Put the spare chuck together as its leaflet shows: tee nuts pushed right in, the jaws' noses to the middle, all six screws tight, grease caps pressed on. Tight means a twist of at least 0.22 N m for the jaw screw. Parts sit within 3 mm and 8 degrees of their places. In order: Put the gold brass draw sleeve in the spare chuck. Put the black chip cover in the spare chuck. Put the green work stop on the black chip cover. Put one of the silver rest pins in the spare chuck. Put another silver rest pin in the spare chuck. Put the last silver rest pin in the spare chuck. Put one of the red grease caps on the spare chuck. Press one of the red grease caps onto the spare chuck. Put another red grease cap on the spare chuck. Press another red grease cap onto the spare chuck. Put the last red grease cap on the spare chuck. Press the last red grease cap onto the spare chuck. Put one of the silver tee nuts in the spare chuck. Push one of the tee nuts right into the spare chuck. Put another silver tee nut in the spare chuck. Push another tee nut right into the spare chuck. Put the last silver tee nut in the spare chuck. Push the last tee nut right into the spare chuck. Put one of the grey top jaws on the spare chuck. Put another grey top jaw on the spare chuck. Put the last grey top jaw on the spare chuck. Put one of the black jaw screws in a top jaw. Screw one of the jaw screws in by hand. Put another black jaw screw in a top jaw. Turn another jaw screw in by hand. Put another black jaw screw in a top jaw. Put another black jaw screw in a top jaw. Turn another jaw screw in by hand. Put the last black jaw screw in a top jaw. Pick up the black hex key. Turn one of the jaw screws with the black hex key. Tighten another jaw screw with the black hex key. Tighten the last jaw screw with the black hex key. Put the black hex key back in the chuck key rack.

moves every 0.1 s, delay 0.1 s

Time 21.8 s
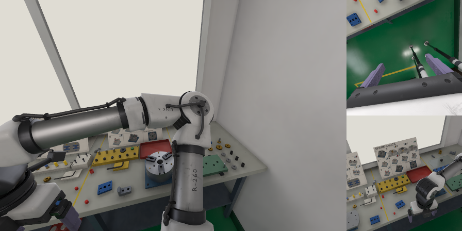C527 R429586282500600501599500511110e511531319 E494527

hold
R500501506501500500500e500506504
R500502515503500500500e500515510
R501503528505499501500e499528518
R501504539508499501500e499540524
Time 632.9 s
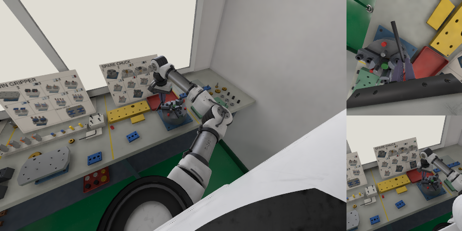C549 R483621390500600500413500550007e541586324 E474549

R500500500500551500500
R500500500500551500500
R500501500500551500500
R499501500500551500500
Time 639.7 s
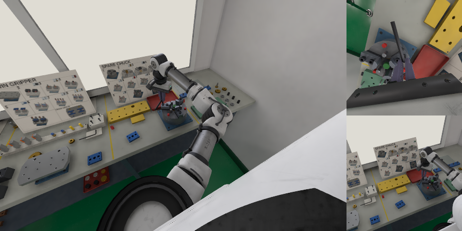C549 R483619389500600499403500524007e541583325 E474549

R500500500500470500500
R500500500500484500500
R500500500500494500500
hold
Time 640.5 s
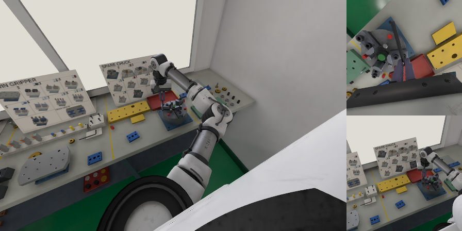C549 R484619390500600499401500489007e541583325 E474549

R500504500500499500500
R500503500500505500500
R500502500500509500500
R500501500500512500500
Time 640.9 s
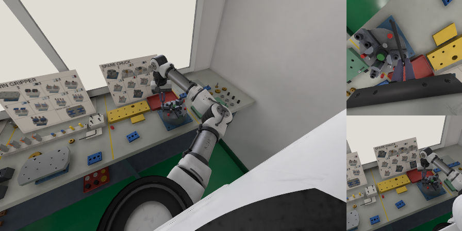C549 R484620390500600499400500494007e541584325 E474549

R500501500500513500500
R500501500500509500500
hold
hold
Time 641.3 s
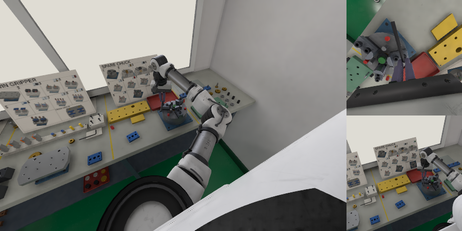C549 R484620390500600499400500506007e541585325 E474549

R500503500
R501504499
hold
hold
hold
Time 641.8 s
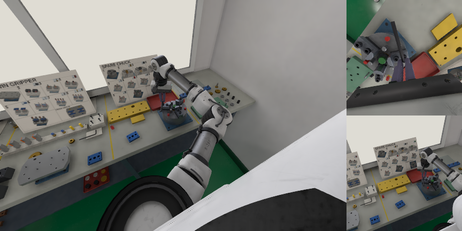C549 R484620390500600500400500506007e541585324 E474549

R500504500500510500500
R500504500500522500500
R500504500499535500500
R500504500499545500500
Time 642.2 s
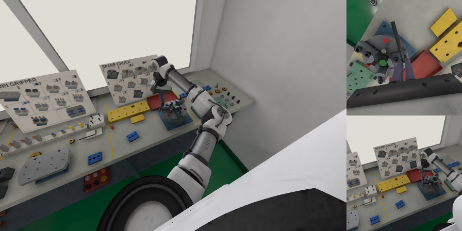C549 R484621390500600500404500527007e541587324 E474549

R500501500500550500500
R500500500500551500500
R500500500500551500500
R500500500499551500500
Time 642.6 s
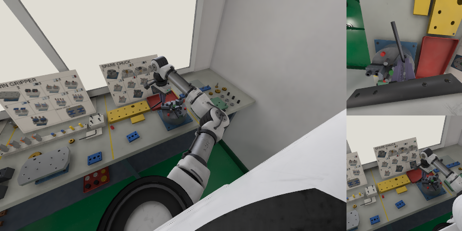C549 R483621390499600499445500584007e540591324 E474549

R500500500500551500500
R500500501500551500500
R500500501500551500500e515455497
R500500501500551500500e520436496
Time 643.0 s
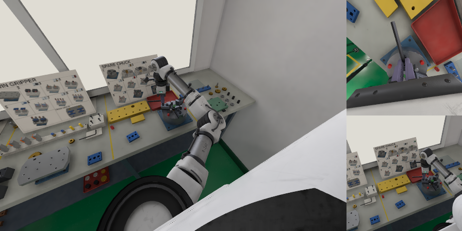C549 R483621390499600500516500599007e540588325 E474549

R501500500500552500500
R500500500500551500500
R500500500500551500500
R500500500500549500500
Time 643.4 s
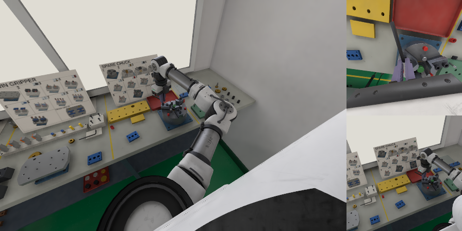C549 R484621390500600500579500562007e543580324 E474549

R500499501500541500500
R500499501500530500500
R500499501501516500500
hold
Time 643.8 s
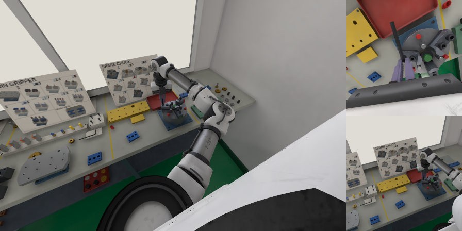C549 R484621391500600500599500513007e542582324 E474549

hold
R500499501500510500500
R500499501500522500500
R500499501501535500500
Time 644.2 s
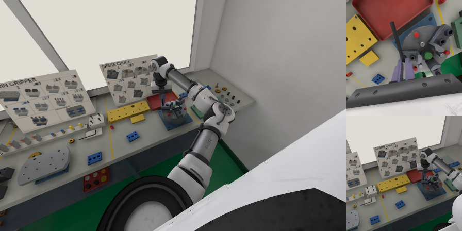C549 R484621391500600500600500502007e542582324 E474549

R500500501501545500500e503490498
R500500501501550500500e505480498
R500500501501551500500e504481498
R500500501500551500500
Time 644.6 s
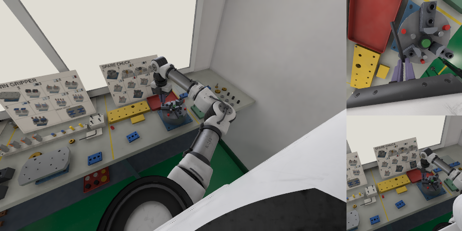C549 R484621391500600500581500441007e543577324 E474549

R500499501500550500500e501496499
R500500501501550500500
R500500501501551499500e501499499
R501500501500551500500
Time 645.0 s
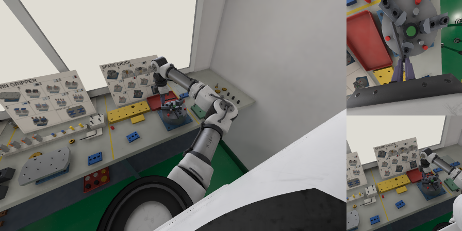C549 R484622390501600500521500402007e543578324 E474549

R501500500500549500500e501500500
R501500500500541500500
R500500500500530499500
R500499500500516499500
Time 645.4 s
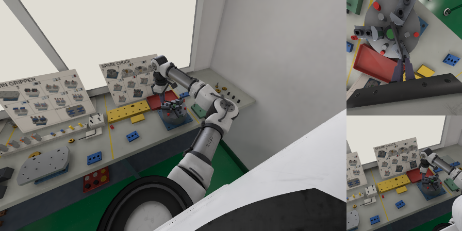C549 R484620390500600499458500409007e543577324 E474549

hold
hold
R500500500500497500500
R499499500500495500500
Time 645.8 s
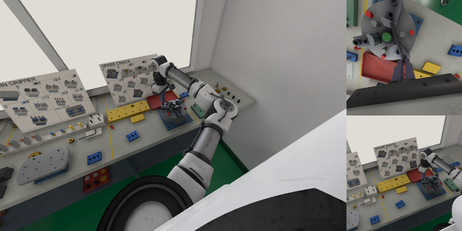C549 R484620390501600499450500413007e543577324 E474549

R499497500500496500500
R500495500
R500495500
R500496500
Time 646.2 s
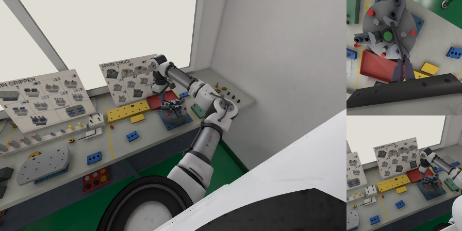C549 R484619390501600499454500411007e543576324 E474549

R500497500
hold
hold
hold
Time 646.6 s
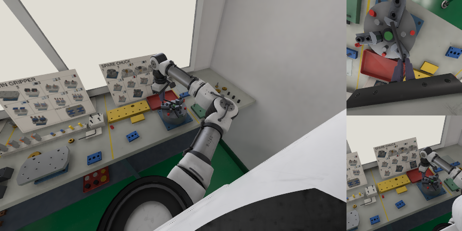C549 R484618390501600499454500411007e543576324 E474549

R500500500500490500500
R500500500500478500500
R500500500500464500500e501498499
R500500500500454500500
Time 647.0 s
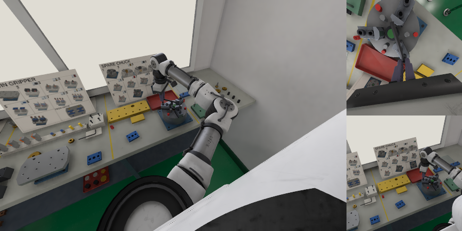C549 R484619390501600500482500402007e543576324 E474549

R500500500500450500500
R500501500500449500500
R500500500500449500500
R500500500500449500500
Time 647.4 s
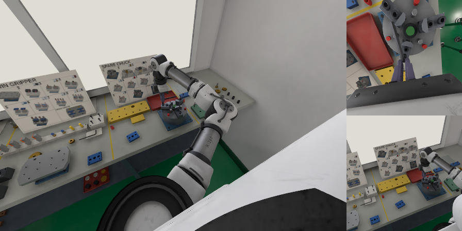C549 R484619390501600501553500415007e543578324 E474549

R500500500500449500500
R500500500500448500500
R500499500500448500500
R500499500500449500500
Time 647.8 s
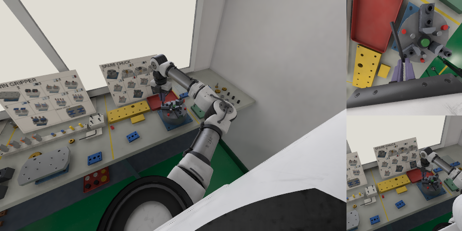C549 R484619391500600501597500474007e543579324 E474549

R500500500500449500500
R500500500500449500500
R500500500500449500500
R500500500500448500500
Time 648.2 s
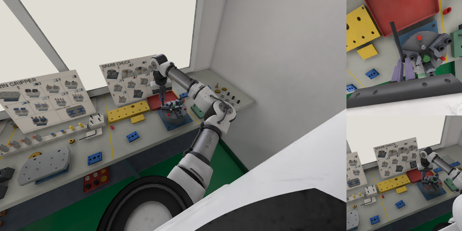C549 R483619391499600501589501546007e542580324 E474549

R500500500500448500500
R500500500500449500500
R500500500500449499500
R500500500501449500500
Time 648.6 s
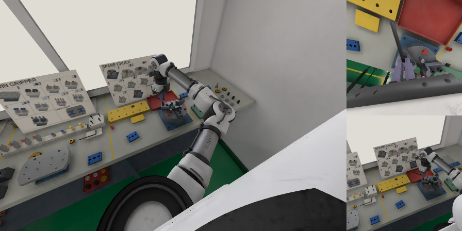C549 R483619390499600500534501594007e542581324 E474549

R500500500500448500500
R500500500500448500500
R500500500500449500500
R500500500500449500500
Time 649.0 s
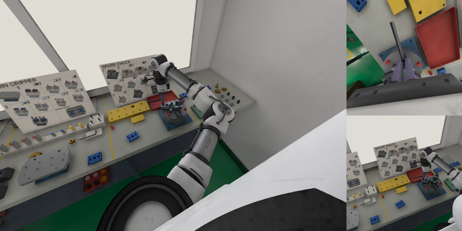C549 R483619390499600499461500592007e542581324 E474549

R500500500500449500500
R500500500500448500500
R500500500500448500500
R500499500500450500500
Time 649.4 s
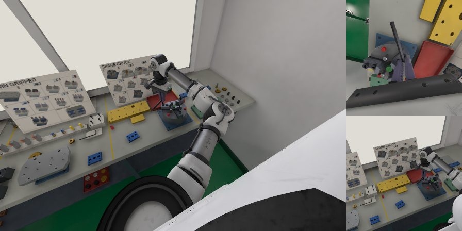C549 R483619389500600499408501540007e542582324 E474549

R500500500500459501500
R500500500500471501500
R500500500500484500500
hold
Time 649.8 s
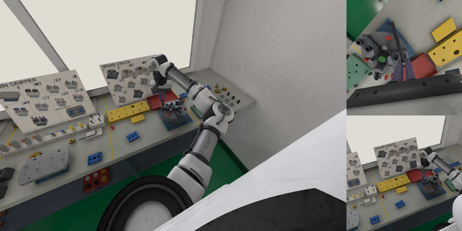C549 R484619389500600499400500496007e542582324 E474549

hold
hold
R500501501500495500500
R500502501500491500500
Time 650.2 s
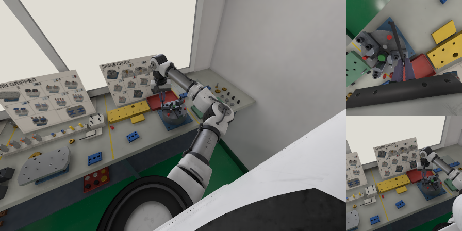C549 R484619389500600499400500493007e542582324 E474549

R500503501500493500500
R501503500500498500500
R501503500500504500500
R500502500500510500500
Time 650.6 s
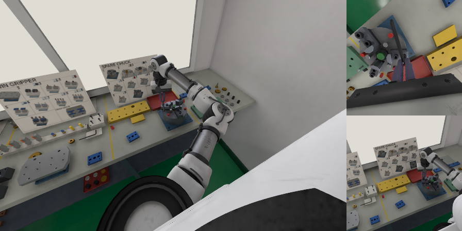C549 R484620390500600499401500489007e542583324 E474549

R500502500500513500500
R500501500500513500500
R500501500500508500500
R500501500500503500500
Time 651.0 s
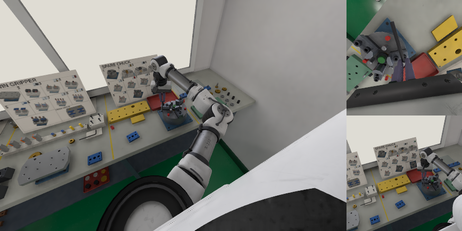C549 R484621390500600499400500505007e541584324 E474549

hold
hold
R500503500
R501504500
hold
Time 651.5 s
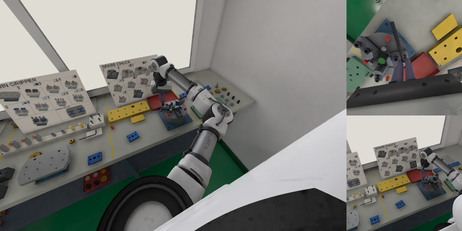C549 R484621390500600499400500506007e542584324 E474549

hold
R500504500500510499500
R500504500500522500500
R500504500500536500500
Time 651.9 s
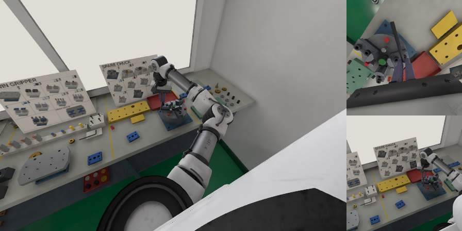C549 R484621390500600500402500521007e542585324 E474549

R500504500499546500500e504483499
R500504501499551500500
R500504501500552500500
R500503501500552499500
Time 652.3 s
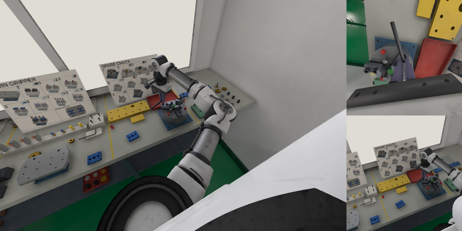C549 R483620390499600499438500579007e542580324 E474549

R500503501500552500500
R500503501500552500500
R500503501500552500500
R500503501500552500500
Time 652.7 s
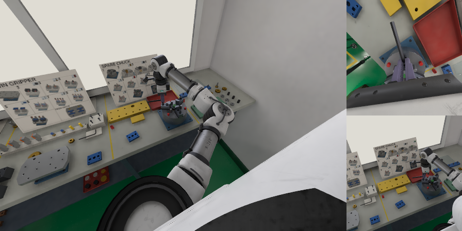C549 R483620390499600500508500600007e542583324 E474549

R500503501500552500500
R500503501500552500500
R500503501500550500500
R500503501500542500500
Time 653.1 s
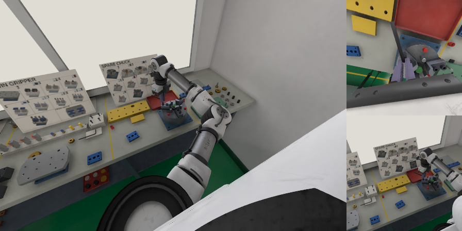C549 R483620391499600500573500569007e540587325 E474549

R500503501500531500500
R500503501500517500500
hold
hold
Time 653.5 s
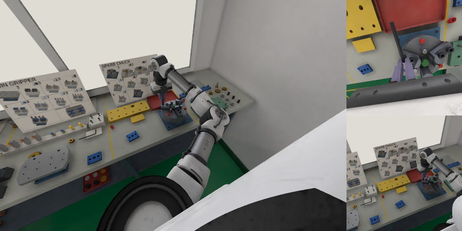C549 R483620391499600500589501545007e540588325 E474549

R500503501501511500500e505493498
R500503501501523500500e508481497
R500504501500536500500e509469496
R500504501500546500500e506476497
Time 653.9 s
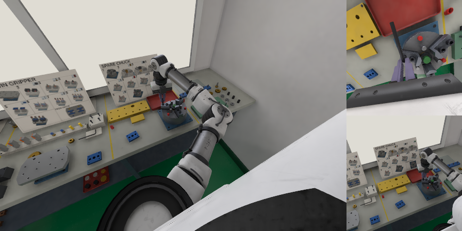C549 R484621391499600500599500517007e542581324 E474549

R500504501500552500500
R500504501500553500500e501501500
R500503501500552500500
R500501500500552500500
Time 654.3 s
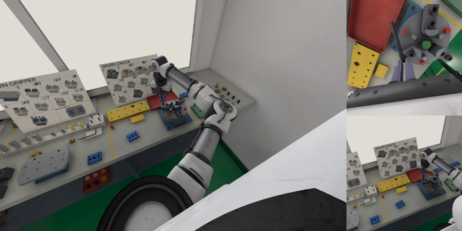C549 R484619391500600500584500446007e543577324 E474549

R500501501500553500500e500501500
R500501501501553500500
R500501501501553500500
R500501501500551500500e500502500
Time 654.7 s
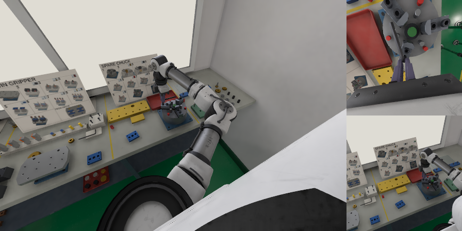C549 R484620390501600500524500403007e543580324 E474549

R500501501500542500500
R500501500501531500500
R500501501501518500500
R500501501
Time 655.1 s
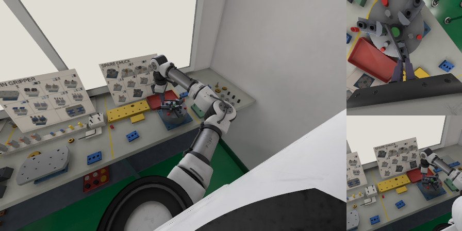C549 R484620390501600500479500402008e542580324 E474549

hold
hold
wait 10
R500501501501507500500
R500501501501512500500
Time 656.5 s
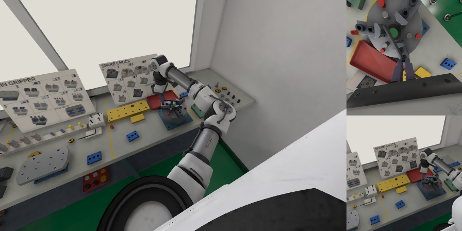C549 R484620390501600499477500403008e542580324 E474549

R500501501501514500500
R500501501500513500500e501498499
R501501501500511500500
R501502501501509500500
